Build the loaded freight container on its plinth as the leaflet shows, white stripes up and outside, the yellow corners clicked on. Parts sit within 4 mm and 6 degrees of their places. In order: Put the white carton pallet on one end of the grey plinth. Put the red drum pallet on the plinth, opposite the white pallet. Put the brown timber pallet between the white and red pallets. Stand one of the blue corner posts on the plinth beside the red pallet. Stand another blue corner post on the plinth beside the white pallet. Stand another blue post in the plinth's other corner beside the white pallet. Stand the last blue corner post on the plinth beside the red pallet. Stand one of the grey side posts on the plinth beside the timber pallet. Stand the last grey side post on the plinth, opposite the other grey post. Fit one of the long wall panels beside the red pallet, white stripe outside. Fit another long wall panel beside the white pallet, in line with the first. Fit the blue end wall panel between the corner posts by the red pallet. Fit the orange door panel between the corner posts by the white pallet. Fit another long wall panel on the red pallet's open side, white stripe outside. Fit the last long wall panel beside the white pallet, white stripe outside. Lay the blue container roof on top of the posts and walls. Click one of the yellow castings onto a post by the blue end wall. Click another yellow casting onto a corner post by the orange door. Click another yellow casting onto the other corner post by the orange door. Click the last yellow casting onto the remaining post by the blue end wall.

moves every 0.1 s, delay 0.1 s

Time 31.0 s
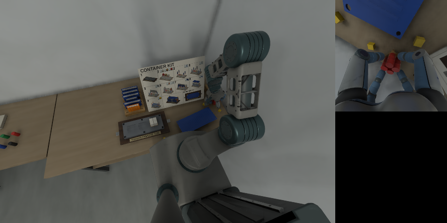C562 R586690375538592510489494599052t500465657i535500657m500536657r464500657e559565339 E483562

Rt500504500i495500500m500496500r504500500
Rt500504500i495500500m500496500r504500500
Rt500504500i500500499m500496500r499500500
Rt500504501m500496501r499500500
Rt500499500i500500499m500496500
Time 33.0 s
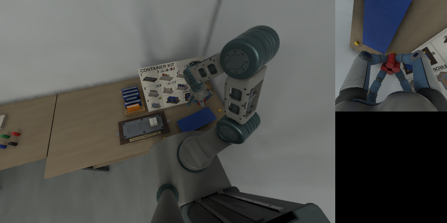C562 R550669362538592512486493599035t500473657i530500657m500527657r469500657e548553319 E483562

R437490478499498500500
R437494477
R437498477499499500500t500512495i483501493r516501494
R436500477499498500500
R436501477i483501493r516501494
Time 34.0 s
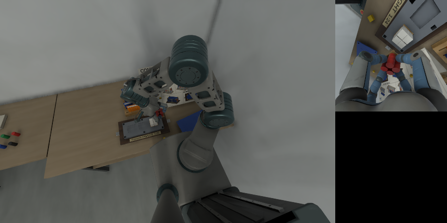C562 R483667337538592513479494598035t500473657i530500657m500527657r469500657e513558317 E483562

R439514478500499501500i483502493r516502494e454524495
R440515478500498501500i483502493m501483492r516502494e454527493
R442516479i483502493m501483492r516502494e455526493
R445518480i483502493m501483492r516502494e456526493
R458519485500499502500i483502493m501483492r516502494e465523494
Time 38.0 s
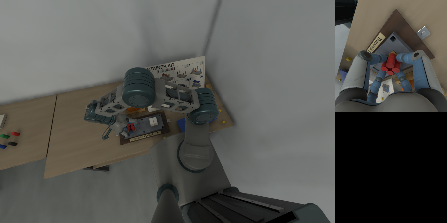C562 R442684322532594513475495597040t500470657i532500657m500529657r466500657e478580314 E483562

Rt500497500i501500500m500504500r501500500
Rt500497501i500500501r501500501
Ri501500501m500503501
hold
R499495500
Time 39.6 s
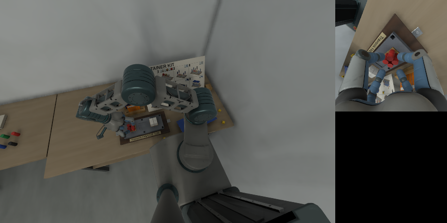C562 R440676321532594513475495597047t500467658i533500658m500533658r466500658e479576313 E483562

R525460513502496500500t500502499i497500499m500496499r504500499
R532455518503495500500t500506497i491500496m500491496r509500496
R539457522503494500500t500502499i498500499m500497499r503500499
R546465525503493500500t500506499i492500498m500492497r508500497
R551476528504492499500t500508497i488500495m500488495r512500495
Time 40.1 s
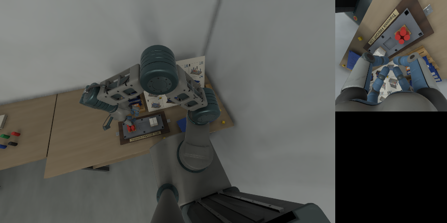C562 R454656330530594518467492594019t500480656i520500655m500519656r481500656e496561314 E483562

R554486530504492499500t500509496i485500493m500485493r515500493
R556494531504491500500t500497502i504500502m500504502r496500502
R557499532505491500500t500498501i501500501m500501501r499500501
R557500531505491500500t500495502i506500503m500505503r495500503
R556500531504490501500t500502499i496500499m500496499r504500499
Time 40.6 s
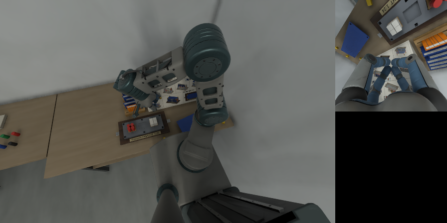C562 R482649346525592529453485587011t500484655i514500654m500514654r486500654e523550315 E483562

R556500531504490501500t500506497i490500495m500490495r511500495
R557500531504490501500t500508496i488500493m500487493r513500493
R556500531504490502500t500494503i507500504m500506503r493500503e546498482
R556499531504491502500t500496502i503500502m500501501r498500501e541500474
R557499530505491502500t500501500i496500499m500495498r504500498e533501471
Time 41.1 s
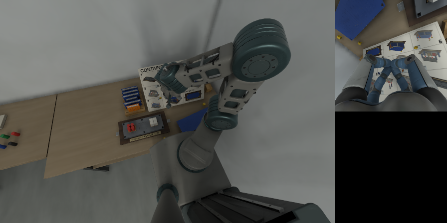C562 R512649363516591539438478576006t500486654i511500653m500512654r489500654e551547310 E483562

R555499531504490502500t500506498i491500496m500491496r509500496e527501473
R555499532504490502500t500504498i493500497m500493497r507500497e522501479
R556500532504491503500t500495503i507500504m500507504r492500504
R556501532504492503500t500495503m500507503
R555506532503492503500i507500503r493500503
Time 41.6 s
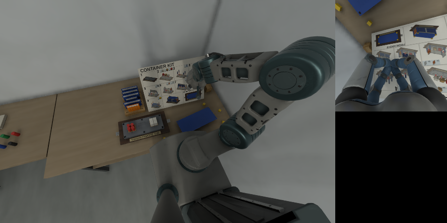C562 R542649380505588547427471562007t500486655i512500655m500512655r489500655e564547299 E483562

R554513532503492503500
R551523530503493503500
R547534527503494502500m500501500
R538539525502495502500
R527540523502496502500e522527538
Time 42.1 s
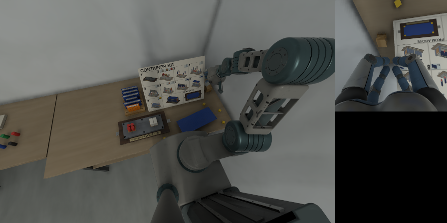C562 R570659396494586551421465550017t500482657i519500658m500518657r482500658e572552311 E483562

R516536520501497501500
R505530517
R498524516
R496521513
R498514509
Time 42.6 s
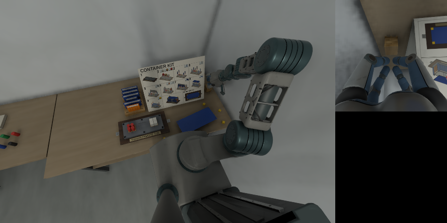C562 R577676406490585552419463546017t500482657i519500658m500518657r482500658e579564328 E483562

R499507504
hold
hold
hold
R499501501
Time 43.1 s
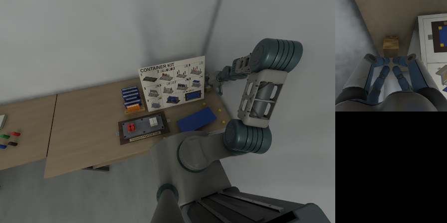C562 R576680408490585552419463546017t500482657i519500658m500518657r482500658e579566332 E483562

R499502503
R498503504501500501500
R499505503
R500505501500500500500
R500505500
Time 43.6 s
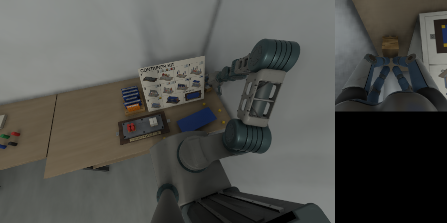C562 R576682409490585552420462546017t500482657i519500658m500518657r482500658e579568334 E483562

R500504500
R500500500
R500499500
Rt500498501
Rt500499500
hold
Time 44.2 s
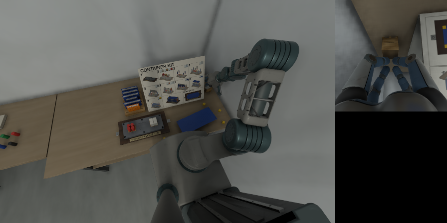C562 R576682410490585552419462546017t500482657i518500657m500518657r482500658e579568334 E483562

hold
R500501500
R500502499
R501502497
R502502495
R502501493t500499501
R502501492
R501501494i502500501
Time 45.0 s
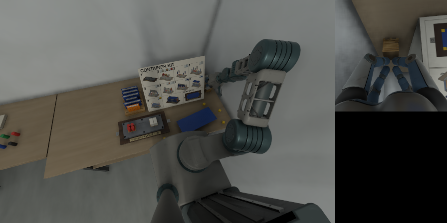C562 R577682408490584553420462546017t500482657i517500657m500518657r482500658e579568333 E483562

Rt500498501
Ri503500501
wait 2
R499499502t500497501
R498497505499499500500i503500501
R496497512i502500501
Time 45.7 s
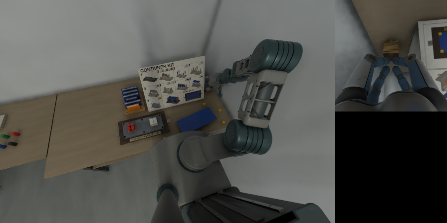C562 R577682407490585552419462546018t500482657i518500657m500518657r482500658e579567333 E483562

R495499518t500501500i499500500
R495501518
R497501514
R498504507
R499506501
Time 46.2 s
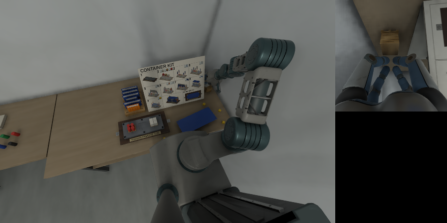C562 R575682414489585552419463545018t500481658i519500658m500518657r482500658e578569337 E483562

R501505498
R502503494
R503501490
R503501487
R503501491t500499500
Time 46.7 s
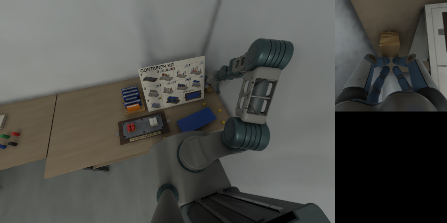C562 R575684412490585552419463545017t500482658i518500658m500518657r482500658e578570337 E483562

hold
hold
hold
R501499492500501500500
R503498484
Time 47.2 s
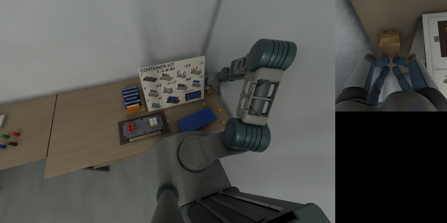C562 R576684410490585552419463545017t500482657i518500658m500518657r482500658e579569336 E483562

R503498481
R502500481
R499501481
R497500480
R495500481
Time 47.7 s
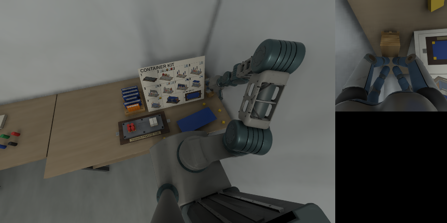C562 R577683401490585552419463546018t500482657i518500657m500518657r482500658e580566330 E483562

R494500482
R495498484
R496495487
R496489494
R498486500
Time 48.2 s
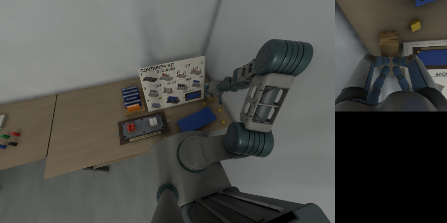C562 R574682392490585552419463546018t500481657i518500658m500518657r482500658e578563325 E483562

R499490502
hold
hold
hold
R502499495496506500500t500494500i506500500m500506500r494500500
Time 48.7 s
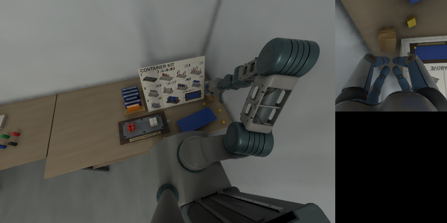C562 R574678392490585552419463546018t500481657i518500658m500518657r482500658e578560323 E483562

R504498490491513501500t500489500i511500500m500511500r489500500
R503498489487519502500e488493499
R502500491484524502500e486496504
R502501494483526502500i503500500r497500500
R502502495483526502500
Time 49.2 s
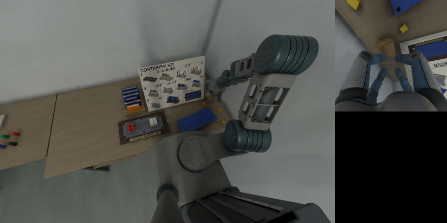C562 R575678387500593538436471571039t500471658i528500658m500528657r472500658e573557323 E483562

R503505496482526502500
R503507497483525502500
R502509498486520502500
R501508498489515501500
R500505499494508500500
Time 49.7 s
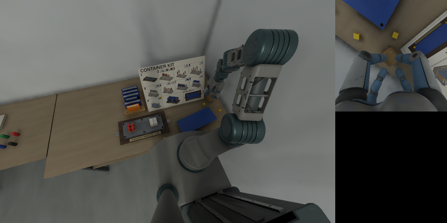C562 R577681384505600507475495597040t500470658i529500658m500529657r471500658e570560334 E483562

R500502500498503500500
hold
R500500500
Rt500494500i506500500m500506500r494500500
R500501500t500492500i508500500m500508500r492500500
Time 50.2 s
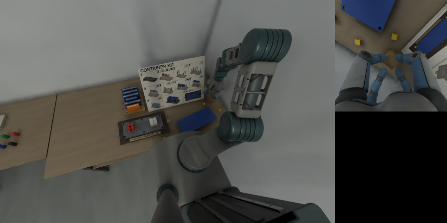C562 R577682384505600501483500599040t500470658i529500658m500529657r471500658e569562337 E483562

R500502500500501501500
R500504500
R500504500500501500500
R500505500
R500506500
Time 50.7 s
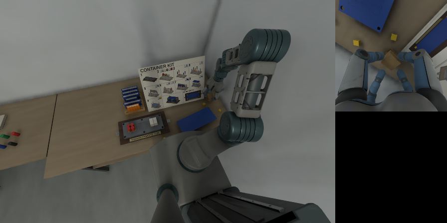C562 R577684384505600501484500599056t500462658i537500658m500537657r463500658e570563338 E483562

R501506500
R500505500
R500504501
R500505501
R500506500
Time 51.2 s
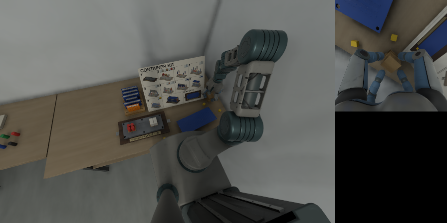C562 R577687384505600501484500599056t500462658i537500658m500537657r463500658e570564340 E483562

R500505500
R500503500
hold
hold
hold
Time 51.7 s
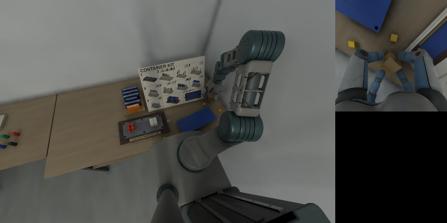C562 R577689384505600501484500599056t500462658i537500658m500537657r463500658e570565341 E483562

Rt500505500i494500500m500495500r505500500
hold
Rt500505500i494500500m500495500r505500500
Rt500505500i494500500m500495500r505500500
Rt500505500i494500500m500495500r505500500
Rt500505500i494500500m500495500r505500500
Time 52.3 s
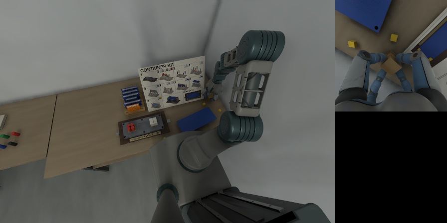C562 R577689384505600501484500599042t500469658i530500658m500531657r469500658e570565341 E483562

Rt500500499i497500500m500500499r505500500
Rt500503498i495500498m500496498r504500498
Rt500508497i489500495m500489496r510500496
Rt500513495i482500491m500482493r517500492
Rt500513495i481500491m500481492r519500492
Rm500481492
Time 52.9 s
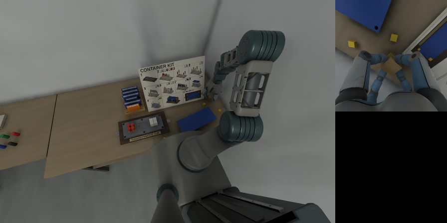C562 R577689384505600501484500599038t500472657i527500657m500529657r472500657e570565341 E483562

Rr518500492
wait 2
R500486500500498500500
R500471499500496500500
R499458499500493500500
R496453498500491500500
R485458493500489500500
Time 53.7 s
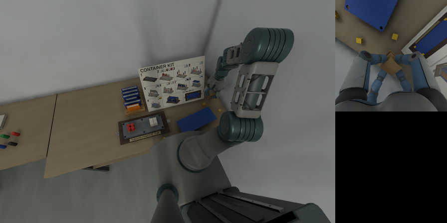C562 R577678384505600501478500598038t500472657i526500657m500529657r473500657e569560334 E483562

R472469486499487500500
R457482479499484500500
R447492475499482500500
R442497472500480500500e485494480
R442499471500479500500
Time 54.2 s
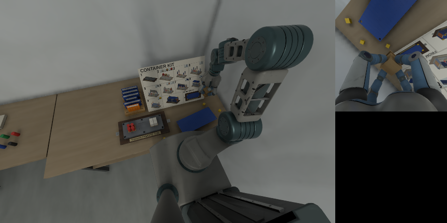C562 R560664375504600503454500589038t500472657i526500657m500529657r473500657e563551320 E483562

R443500470499478501500
R442500472499477501500
R441500472499476501500
R442500471499476500500
R443500472499476500500
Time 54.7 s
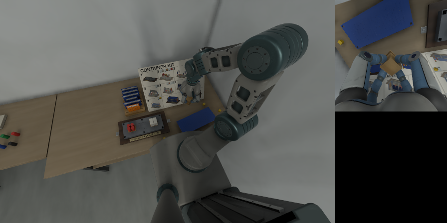C562 R529663360503600504422499562038t500472657i526500657m500529657r473500657e555549313 E483562

R442500473500476501500
R442500472500476501500
R443500471499477501500
R443500471499478500500
R442500472499479500500e466506504
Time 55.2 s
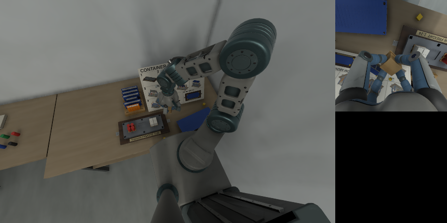C562 R498664345501600505403500522038t500472657i526500657m500529657r473500657e542549316 E483562

R442500472500480501500
R444501472500481501500t500510496i483500492m500483493r517500492
R449506475500484501500t500509497i485500493m500485494r515500493
R457514480499488501500t500508497i486500494r514500494
R475523488499490501500t500509497i484500493m500484494r516500493
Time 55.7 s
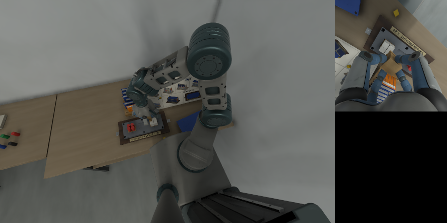C562 R468665330499600505401500487038t500472657i526500657m500529657r472500657e522552318 E483562

R490531495500492501500t500511496i482500492m500482493r518500492
R498530499500495501500m500481492
R500524500500497501500
R501513501
hold
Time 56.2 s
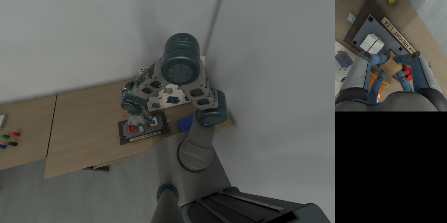C562 R460679326498600504404500474038t500472657i526500657m500529657r472500657e507559319 E483562

R501500500t500509497i484501493m500484493r516501493
Rt500507498i487501495m500486495r513501495
R500500500r513501495
Rr513501495
R500501501i486501494r513501494
R500503502499500500500
